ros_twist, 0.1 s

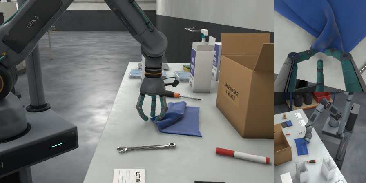R 283 436 26, 0 0 -100, 62 -79 0, 30, tips 0 -23 147, 20 11 146, -20 11 146. Camera 850 -160 380, -70 65 -30, 68 74 0

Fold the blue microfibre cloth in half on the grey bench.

twist: {linear: {x: 0.000, y: -0.001, z: 0.083}, angular: {x: 0.00, y: 0.00, z: 0.00}}
gripper: {position: 0.000}
thumb: {thumb_x: 0.000, thumb_y: 0.078, thumb_z: -0.041}
index: {index_x: -0.092, index_y: -0.056, index_z: -0.061}
middle: {middle_x: 0.092, middle_y: -0.056, middle_z: -0.061}
